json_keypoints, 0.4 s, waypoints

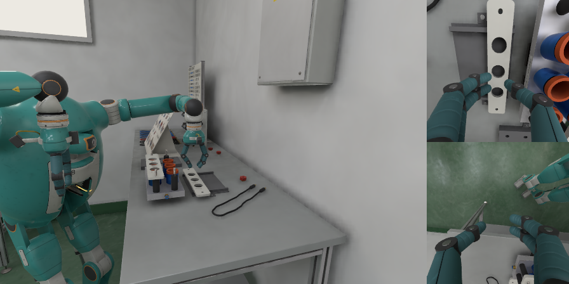R 389 -208 156, -2 1 -100, -81 59 2, 40, tips 0 -29 146, 12 28 147, -12 28 147. L 502 260 92, 1 2 -100, -75 -67 -2, 21, tips 0 20 146, 12 -19 146, -12 -19 147. Base. Camera 943 -524 390, -40 89 -22, 91 42 2
{"right": {"points": [391.5, -209.6, 276.1, 413.3, -226.1, 155.4, 364.8, -190.4, 156.8], "thumb": [0.0, -29.3, 145.7], "index": [11.5, 28.1, 146.9], "middle": [-11.5, 27.9, 146.7]}, "left": {"points": [500.2, 257.1, 212.2, 486.5, 246.0, 91.7, 517.2, 273.4, 92.7], "thumb": [0.0, 19.6, 145.6], "index": [11.5, -18.8, 146.4], "middle": [-11.5, -18.6, 146.8]}, "base": [0.0, 0.0, 0.000]}

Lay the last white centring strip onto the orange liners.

{"right": {"points": [391.5, -209.6, 276.0, 413.3, -226.1, 155.4, 364.7, -190.4, 156.8], "thumb": [0.0, -29.4, 145.7], "index": [11.5, 27.9, 146.8], "middle": [-11.5, 28.2, 146.7]}, "left": {"points": [516.1, 272.2, 185.1, 503.5, 261.8, 64.4, 534.2, 289.2, 65.9], "thumb": [0.0, 20.0, 145.6], "index": [11.5, -19.7, 146.8], "middle": [-11.5, -18.2, 146.8]}}
